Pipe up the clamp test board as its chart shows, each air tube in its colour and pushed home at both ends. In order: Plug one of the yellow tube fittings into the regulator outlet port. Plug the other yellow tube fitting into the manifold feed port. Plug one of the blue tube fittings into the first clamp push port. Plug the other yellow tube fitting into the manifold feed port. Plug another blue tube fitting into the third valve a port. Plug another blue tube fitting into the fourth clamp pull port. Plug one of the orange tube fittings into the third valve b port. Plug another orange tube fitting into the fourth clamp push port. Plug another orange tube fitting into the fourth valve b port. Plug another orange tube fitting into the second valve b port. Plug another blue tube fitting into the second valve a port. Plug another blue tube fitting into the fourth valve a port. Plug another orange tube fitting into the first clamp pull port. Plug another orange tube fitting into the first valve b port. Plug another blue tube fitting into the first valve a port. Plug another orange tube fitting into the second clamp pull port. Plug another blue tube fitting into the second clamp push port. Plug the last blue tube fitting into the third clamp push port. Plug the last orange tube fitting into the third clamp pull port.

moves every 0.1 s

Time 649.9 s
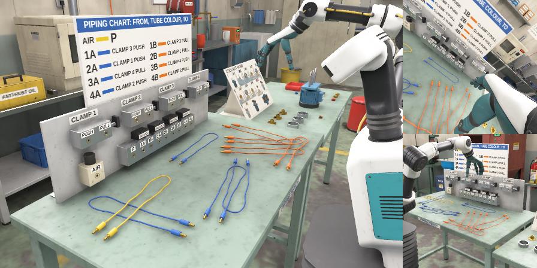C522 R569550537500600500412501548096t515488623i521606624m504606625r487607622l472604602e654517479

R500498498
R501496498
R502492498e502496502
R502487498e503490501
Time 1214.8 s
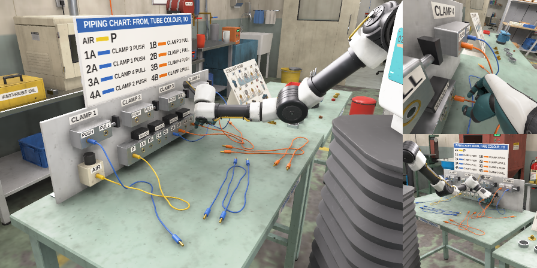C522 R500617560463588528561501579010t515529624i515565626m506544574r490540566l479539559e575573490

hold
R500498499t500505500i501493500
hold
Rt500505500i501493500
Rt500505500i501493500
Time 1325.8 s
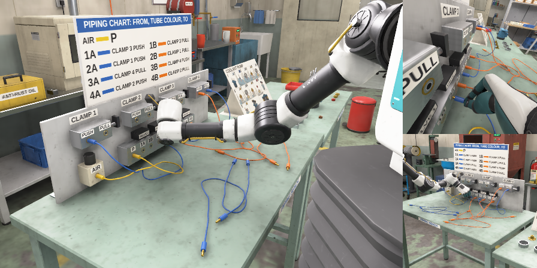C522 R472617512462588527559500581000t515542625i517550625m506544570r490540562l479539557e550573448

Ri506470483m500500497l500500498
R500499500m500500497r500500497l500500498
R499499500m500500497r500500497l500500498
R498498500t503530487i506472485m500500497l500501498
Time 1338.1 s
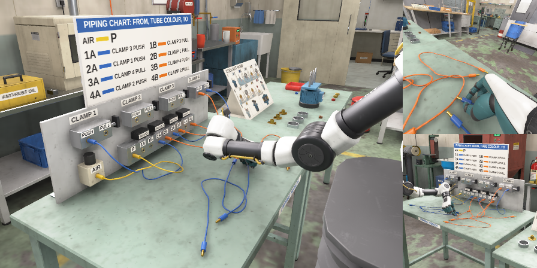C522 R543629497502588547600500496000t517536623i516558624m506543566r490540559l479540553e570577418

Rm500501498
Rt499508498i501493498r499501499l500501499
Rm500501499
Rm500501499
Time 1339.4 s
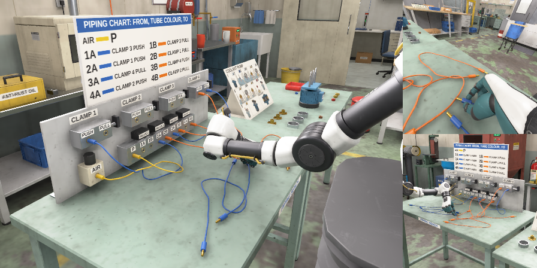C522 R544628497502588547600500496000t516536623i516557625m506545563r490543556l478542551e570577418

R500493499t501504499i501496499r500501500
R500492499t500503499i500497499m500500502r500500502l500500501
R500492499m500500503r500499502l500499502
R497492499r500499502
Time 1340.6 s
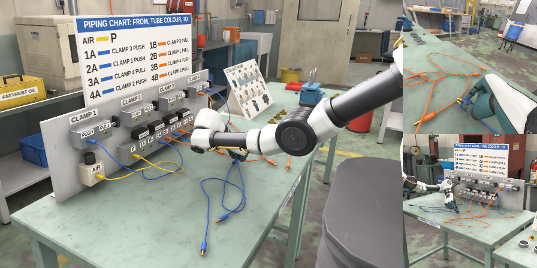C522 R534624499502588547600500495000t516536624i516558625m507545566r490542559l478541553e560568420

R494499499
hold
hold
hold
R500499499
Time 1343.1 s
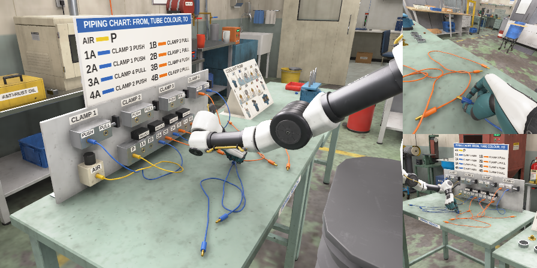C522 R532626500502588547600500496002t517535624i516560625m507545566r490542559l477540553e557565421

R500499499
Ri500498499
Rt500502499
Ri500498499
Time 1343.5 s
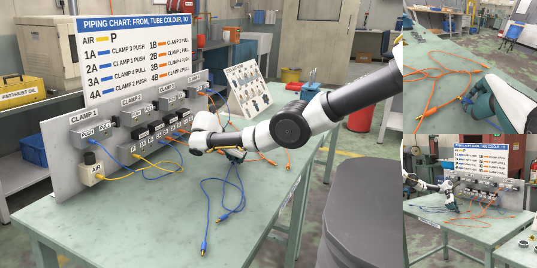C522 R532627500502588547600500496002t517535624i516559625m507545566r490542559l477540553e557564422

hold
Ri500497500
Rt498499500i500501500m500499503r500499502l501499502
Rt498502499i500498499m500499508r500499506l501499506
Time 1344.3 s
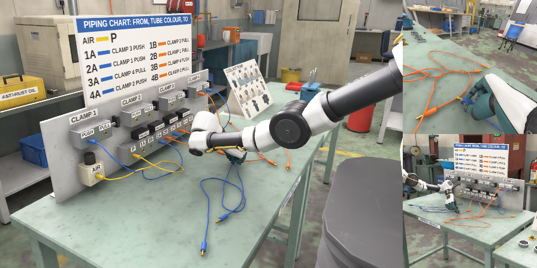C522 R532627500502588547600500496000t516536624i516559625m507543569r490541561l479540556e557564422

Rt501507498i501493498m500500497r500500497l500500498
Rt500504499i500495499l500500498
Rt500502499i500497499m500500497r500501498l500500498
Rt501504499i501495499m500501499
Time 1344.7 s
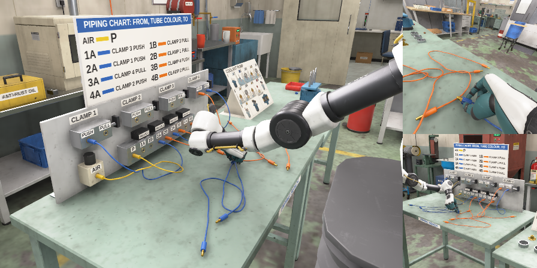C522 R532627500502588547600500496001t516535624i516559625m507544566r490541559l479540553e557564422

Rt501509497i501491497m500501499l500501499
Rt501510497m500501499r499501499l500501499
Rt501511497i501490497m500501498r499501498l500501499
hold
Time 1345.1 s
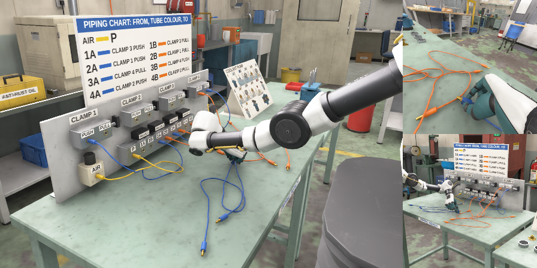C522 R532627500502588547600500496001t516536624i516558625m507545564r490542557l478541552e557564422

Rt501510497l500500499
Ri502490496
hold
hold
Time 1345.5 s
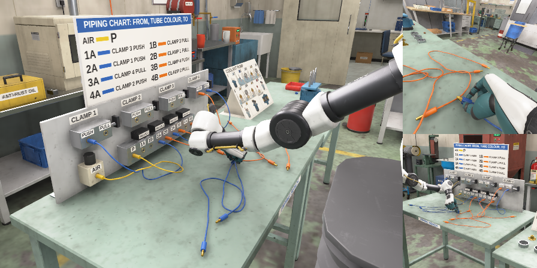C522 R532627500502588547600500496001t516536624i516558625m507545563r490542556l478542551e557564422

hold
R500496499
R500494499
R501493499
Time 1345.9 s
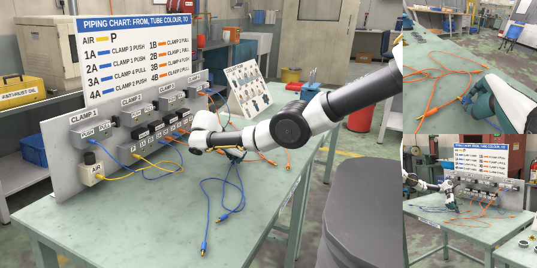C522 R532626500502588547600500496001t516536624i516558625m507545563r490542556l478541551e557564422

R502494499
R501493498
R501491498
R502488499500498500500
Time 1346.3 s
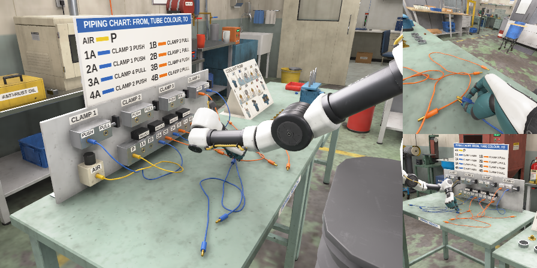C522 R532624500502588547600500496001t516536624i516558625m507545563r490542556l478541551e558566421

R504485500500496500500
R507481501500492500500
R510476503500489500500
R512475505500487500500t502510497
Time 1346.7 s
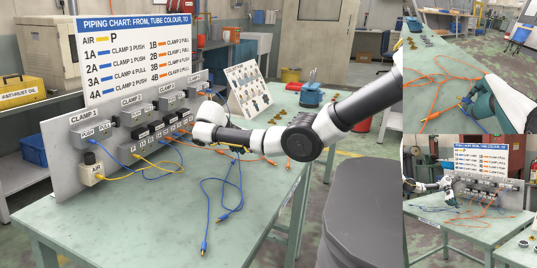C522 R534617501497588547600500506001t516536624i516558625m507545563r490542556l478541551e565573419

R513477506500487500500
R514481506500488500500
R513484506501490500500
R511489505501493500500
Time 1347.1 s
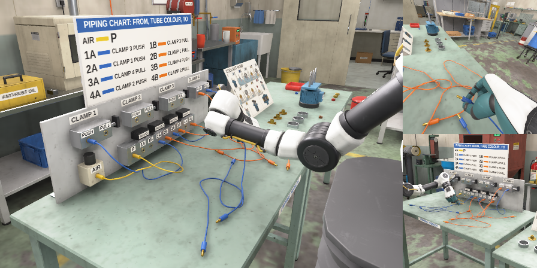C522 R539609504489588545597501523001t517536624i516558625m507545563r490542556l478541551e575578420

R509493504500496500500
R506495502
hold
hold
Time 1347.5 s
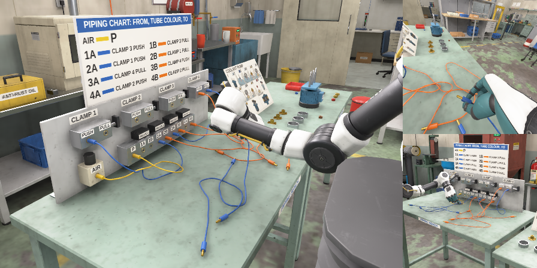C522 R541608505487588545596501527001t517536624i516558625m507545563r490542556l478541551e578579421

hold
B500498502
B499493507
B497487515
B496479523
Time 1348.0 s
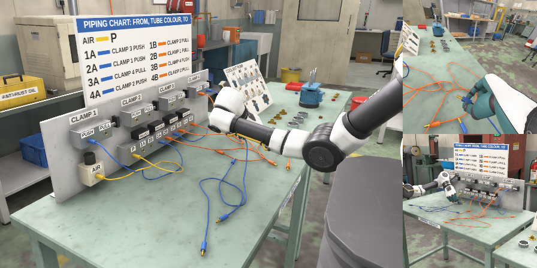C522 R539607506486588545596501529001t517536624i516558625m507545563r490542556l478541551e578579423

B495472531
B495467537
B494462543
B493459546
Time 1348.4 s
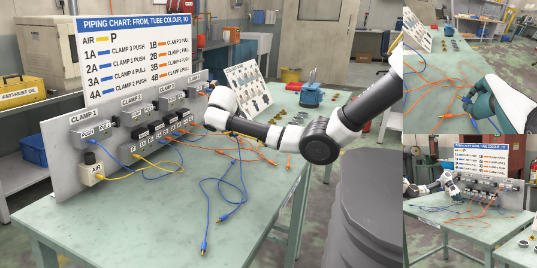C522 R530608511481588543592501539001t517536624i516558625m507545563r490542556l478541551e578579433

B493457549
B493454551
B493454551
B493455551
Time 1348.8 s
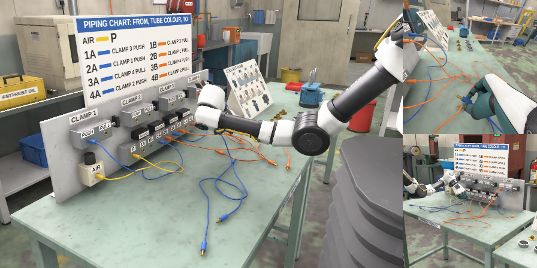C522 R517608516475588539585501553001t517536624i516558625m507545563r490542556l478541551e576579446

B494457549
B494460544
B494464540
B495470533
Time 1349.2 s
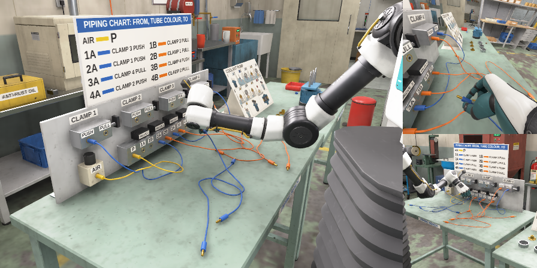C522 R503608519470589535577501564001t517536624i516558625m507545563r490542556l478541551e572579457

B496476526
B497483520
B498490512
hold
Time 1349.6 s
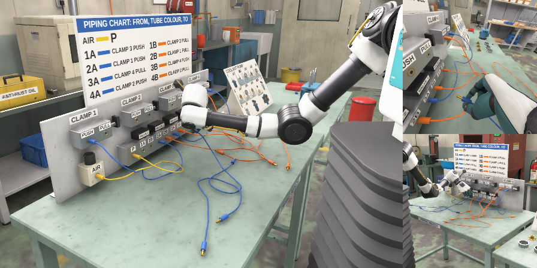C522 R497608520468589533573501569001t517536624i516558625m507545563r490542556l478541551e569579462

hold
R504498504500499500500
R507498510500497500500
R510499517500495500500
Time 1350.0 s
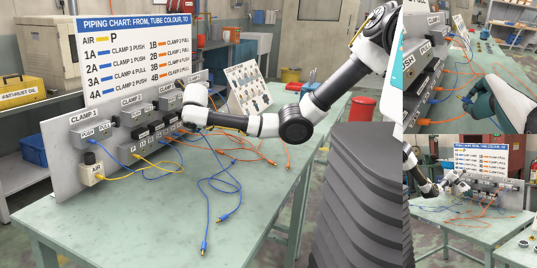C522 R498607521467588533572500569001t517536624i516558625m507545563r490542556l478541551e571580464

R510500521500493500500
R510501523500491500500
R509501523500490500500
R508501523500490500500
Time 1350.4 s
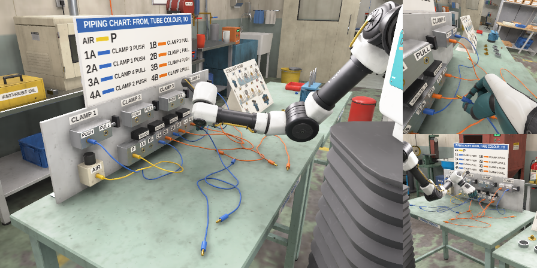C522 R502609531464589529563501578001t517536624i516558625m507545563r490542556l478541551e579581472

R507502523500491500500
R504504523500492500500
R501506523500493500500
R497508520500496500500
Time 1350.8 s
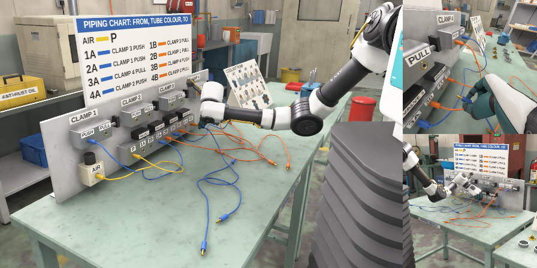C522 R503611541461589524553501585001t517536624i516558625m507545563r490542556l478541551e584580480

R494509518500498500500
R491509514
R490508511
R491506507
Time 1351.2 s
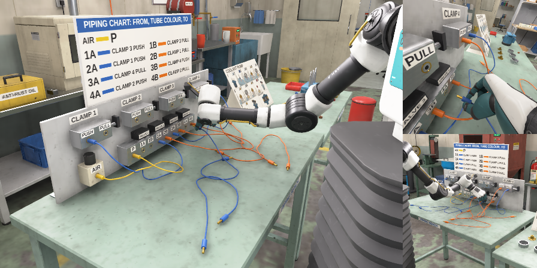C522 R500616547461589523552501586001t517536624i516558625m507545563r490542556l478541551e579577481

R493504504
R496501502
R499498501
R500498500
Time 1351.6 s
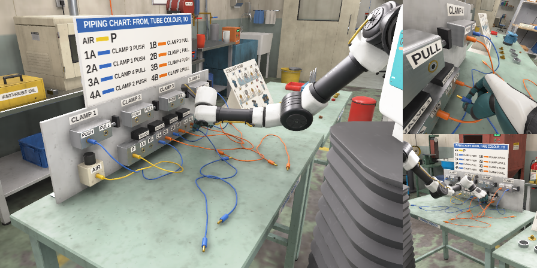C522 R497617549460589523552501586001t517536624i516558625m507545563r490542556l478541551e576576480

hold
hold
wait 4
R500498499
hold
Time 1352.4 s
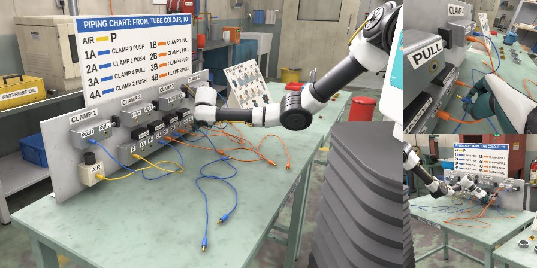C522 R497617549460589523552501586001t517536624i516558625m507545563r490542556l478541551e576575480

hold
hold
R499498501500499499500
R496498503499497498500
R494498505499497498500
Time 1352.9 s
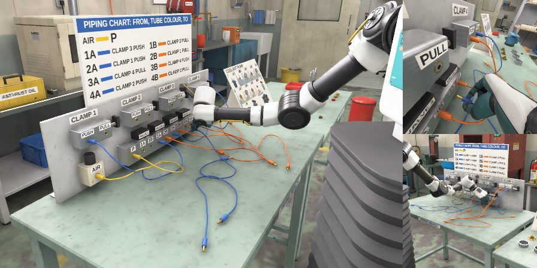C522 R496617550461590521550501587001t517536624i516558625m507545563r490542556l478541551e574574480

R495499505499498498500
R496498503
R498498501500499499500
R499497500
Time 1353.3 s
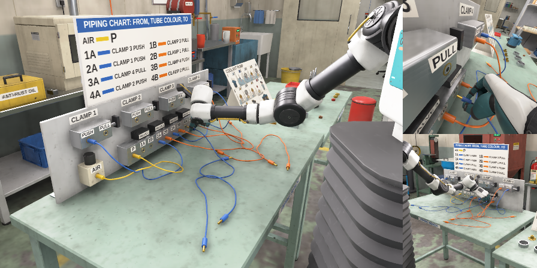C522 R494618552463591520548500588001t517536624i516558625m507545563r490542556l478541551e571572480

hold
hold
hold
R500499500500498500500
R499499501500497500500
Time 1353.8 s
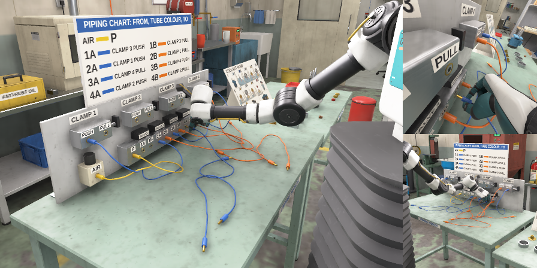C522 R493618552463591519547500588001t517536624i516558625m507545563r490542556l478541551e571572480

R499498501
R499497501500499501500
hold
R500498500
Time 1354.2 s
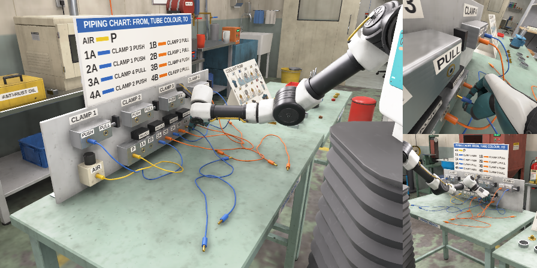C522 R493618552462591519545501589001t518536624i516558625m507545563r490542556l478541551e570571481

R501498499500500500500
hold
hold
hold
R500497499
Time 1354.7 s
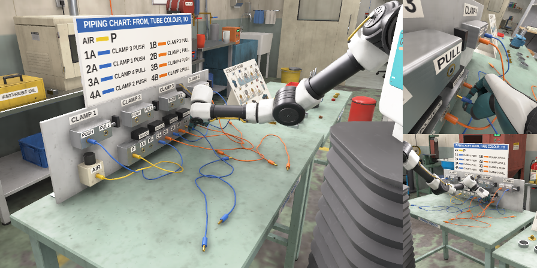C522 R493618552462591518545501589001t518536624i516558625m507545563r490542556l478541551e570571481

R499497500
R498497500500501500500
hold
R499498500500501500500
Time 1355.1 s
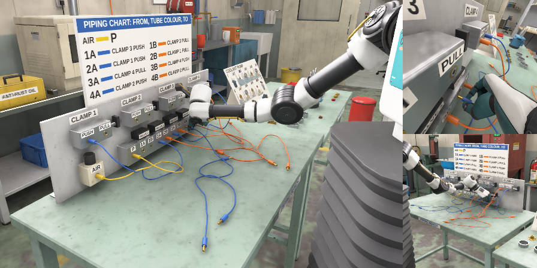C522 R492618553462591519546501589001t517536624i516558625m507545563r490542556l478541551e569570480

R499498500
R499497500
hold
hold
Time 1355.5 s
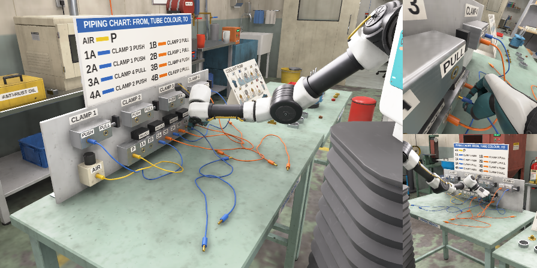C522 R492618553463591519547501588001t517536624i516558625m507545563r490542556l478541551e568570480

hold
R499497500t501512496i502489497
R498497500500501500500t501513495i502488496
R497497500
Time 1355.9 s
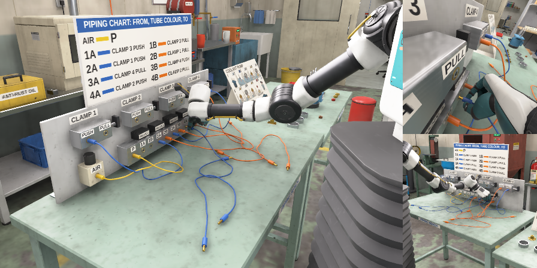C522 R491618553463591519548501588000t516537624i516559625m507545563r490542556l478541551e567569480

R497497500t502513496
R497496500501501501500
R497496500t503512496
R498497500
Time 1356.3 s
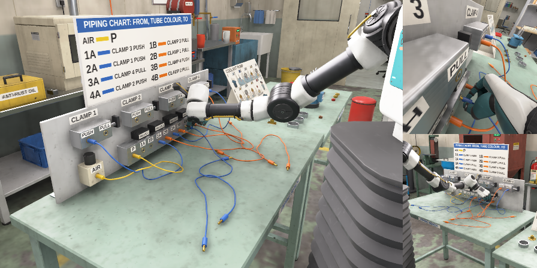C522 R491617554463591520549501587000t516537624i516559625m507545563r490542556l478541551e566568480

hold
hold
R500498499
R501498498
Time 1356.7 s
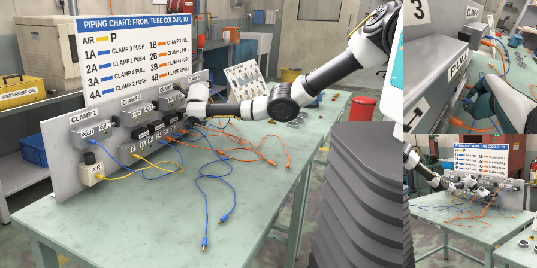C522 R491617554463591520548501587000t516537624i516559625m507545563r490542556l478541551e565568480

R502498498
R503498498
R503498499
hold
